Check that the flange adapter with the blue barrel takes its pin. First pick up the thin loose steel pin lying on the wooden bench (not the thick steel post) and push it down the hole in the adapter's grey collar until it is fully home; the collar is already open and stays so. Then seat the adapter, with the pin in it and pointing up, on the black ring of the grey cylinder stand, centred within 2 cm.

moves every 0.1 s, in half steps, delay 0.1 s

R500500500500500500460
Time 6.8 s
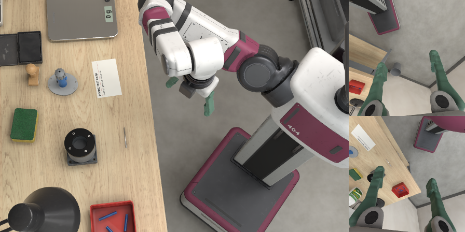C568 R537760363500600500581500441100e514733410 L650775269500600500580500441100e706703283

R490520493500520500460e511490518
R474552483502554501460e521486534
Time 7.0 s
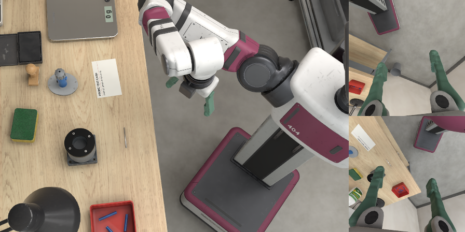C568 R537762362500600500577500436100e515732411 L650775269500600500580500441100e706703283

R461570484502572501500e513496525
R455572484502574501500e491544501
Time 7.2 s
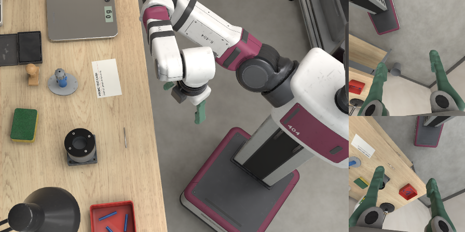C568 R533770361500600502557502418094e517732414 L651775269500600500580500441100e706703283

R453572483502576501460
R450578485502580501460
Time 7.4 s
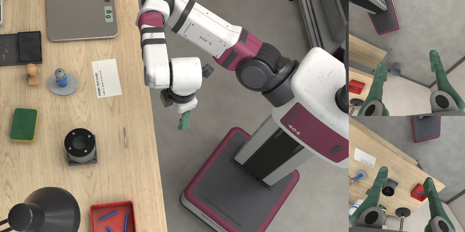C568 R528778359501600503531502405077e514741412 L651775269500600500580500441100e706703283

R451580489502582501463
R453580496501582503500
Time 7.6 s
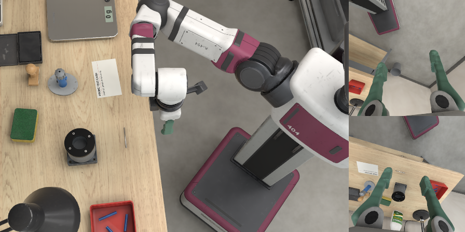C568 R522787358503600503501503400059e513748413 L650775269500600500580500441100e706703283

R454580498499582504500
R452582500499584504500
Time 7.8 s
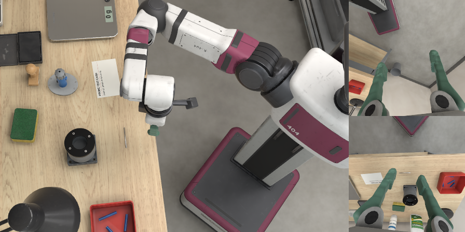C568 R517796358503600503470503405041e514754414 L650775269500600500580500441100e706703283

R452582500499582502500
R452582500499582504500
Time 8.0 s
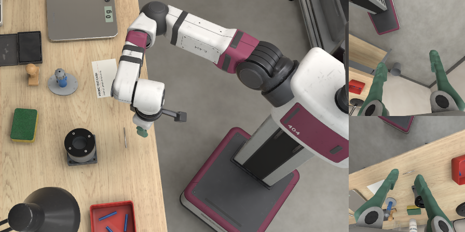C568 R512805358503600502442503419040e516760415 L650775269500600500580500441100e706703283

R453584502501582504500
R456584505499584504500
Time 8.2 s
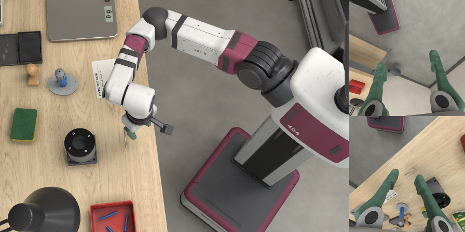C568 R506814358503600501420503440040e517767415 L650775269500600500580500441100e706703283

R460576507499576504500
R469558505499558504500
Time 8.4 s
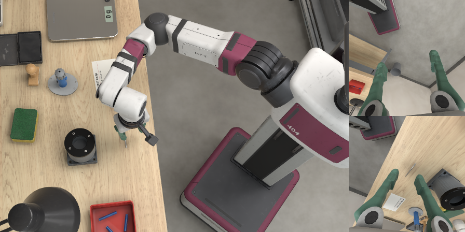C568 R502823359502600500406502466040e519773415 L650775269500600500580500441100e706703283

R480538502499538504500
R489522501501522504500
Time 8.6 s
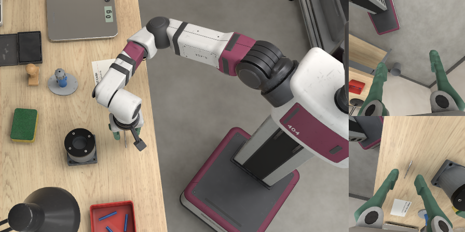C568 R499827360501600500402501481040e520775415 L650775269500600500580500441100e706703283

R496510499
R500502500499502502500
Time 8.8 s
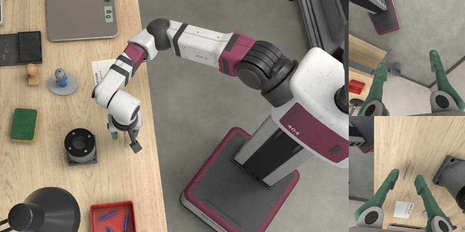C568 R499829360500600500401500485040e520776415 L650775269500600500580500441100e706703283

hold
R500500500
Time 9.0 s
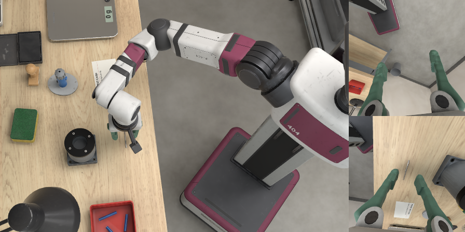C568 R499828360500600500401500485040e520776415 L650775269500600500580500441100e706703283

hold
hold
R502510501500500500474
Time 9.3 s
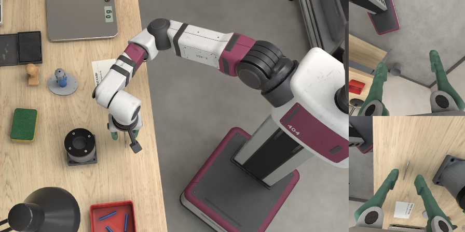C568 R499829360500600500401500485040e520776415 L650775269500600500580500441100e706703283

R501518503500498500500
R501522503
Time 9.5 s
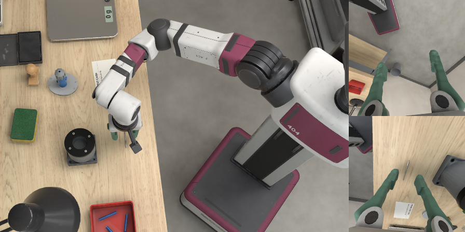C568 R499830360500600500401500485040e521778415 L650775269500600500580500441100e706703283

R501524503500498500500
R501524503
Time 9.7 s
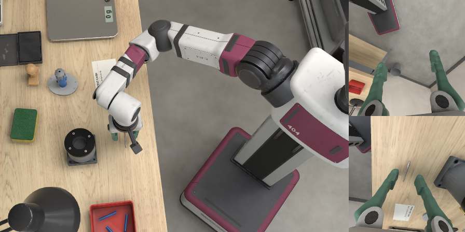C568 R499833360500600500401500484036e522780415 L650775269500600500580500441100e706703283

R499520502
R500518500
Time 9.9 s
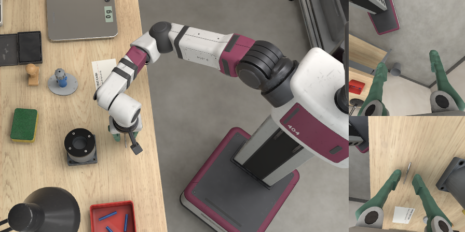C568 R499835360500600500401500484020e523781415 L650775269500600500580500441100e706703283

R500514500
hold
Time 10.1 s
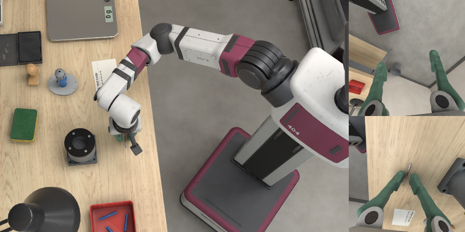C568 R499837360500600500401500484014e523782415 L650775269500600500580500441100e706703283

R500504500
hold
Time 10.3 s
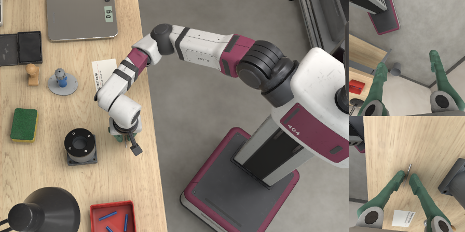C568 R499837360500600500401500484013e523782415 L651775269500600500580500441100e706703283

hold
R500504500500500500493
R500504500500500500493
R500504500500500500493
hold
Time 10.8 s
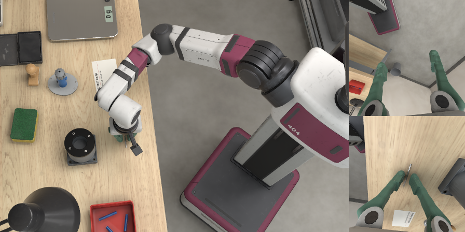C568 R499837360500600500401500484013e523782415 L651775269500600500580500441100e706703283

hold
R498502499500500500493
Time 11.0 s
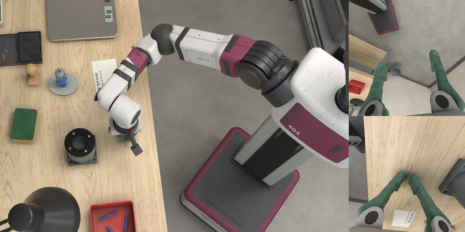C568 R499837360500600500401500484004e523782415 L651775269500600500580500441100e706703283

hold
hold
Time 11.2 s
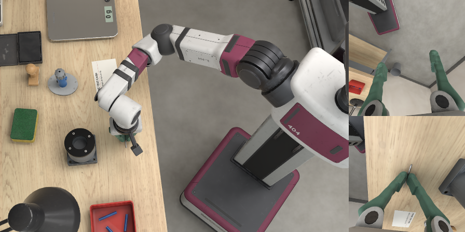C568 R499837360500600500401500484000e523782415 L650775269500600500580500441100e706703283

hold
hold
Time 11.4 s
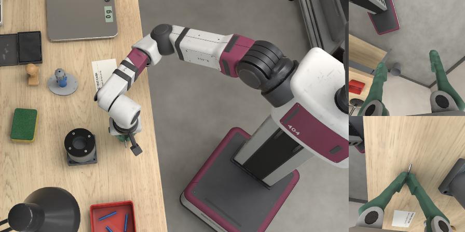C568 R499837360500600500401500484000e523782415 L650775269500600500580500441100e706703283

R500504500
R500508500
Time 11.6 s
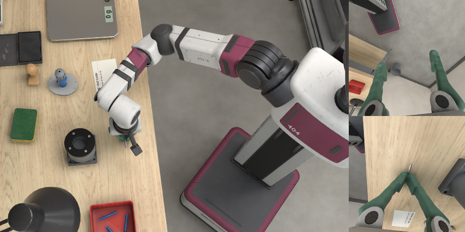C568 R499837360500600500401500484000e523782415 L650775269500600500580500441100e706703283

R500510500500498500500
R500510500501492498500
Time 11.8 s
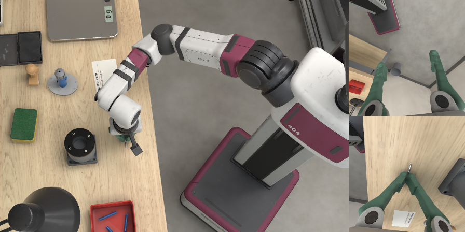C568 R499837360499600500401499483000e523783415 L651775269500600500580500441100e706703283

R500510500501486498500
R498510499501480498500
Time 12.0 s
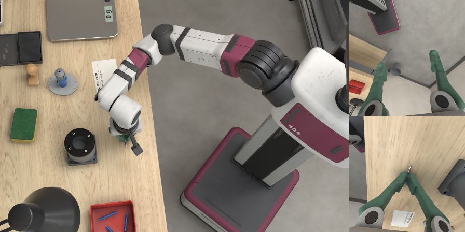C568 R499837360500600500402500480000e523783415 L651775269500600500580500441100e706703283

R498510499500474500500
R498510499500472500500
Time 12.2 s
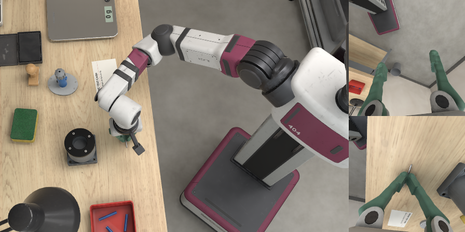C568 R499837360500600500404500472000e523783414 L651775269500600500580500441100e706703283

R497510501500472500500
R497510501501472498500
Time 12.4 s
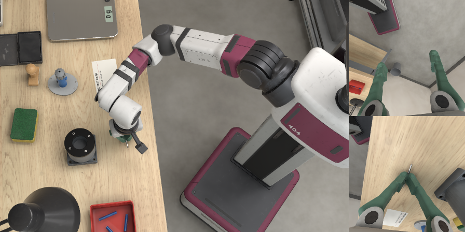C568 R499837360499600500407499462000e523783415 L651775269500600500580500441100e706703283

R499510502501474498500
R497510501500474500500
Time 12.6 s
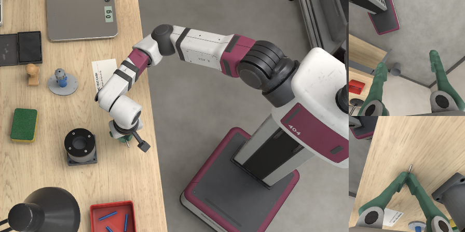C568 R499837360500600500412500453000e523783414 L651775269500600500580500441100e706703283

R497510501500472500500
R497510501501472498500
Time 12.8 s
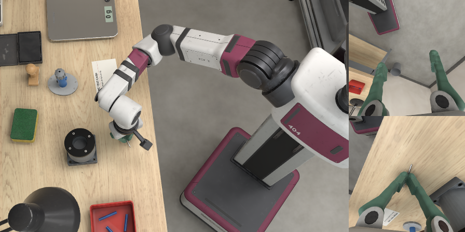C568 R500837360499600500417499445000e523783415 L651775269500600500580500441100e706703283

R497510501501472498500
R497510501500472500500
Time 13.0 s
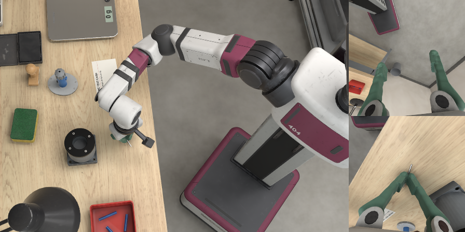C568 R500837360500600500423500436000e523783414 L651775269500600500580500441100e706703283

R497510501500472500500
R499510502501474498500
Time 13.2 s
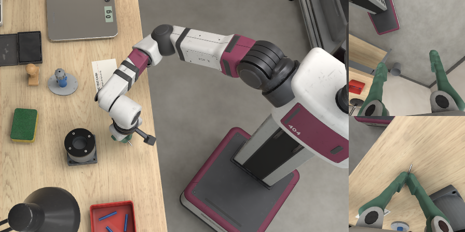C568 R500837360499600500430499429000e523783415 L651775269500600500580500441100e706703283

R499510502501474498500
R497510501500472500500
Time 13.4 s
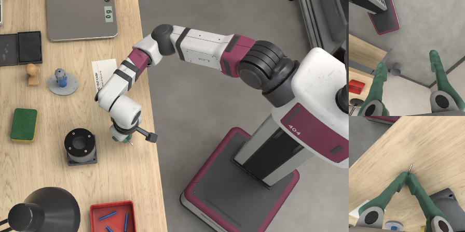C568 R500837360500600500437500422000e523783415 L651775269500600500580500441100e706703283

R497510501500472500500
R497510501501472498500
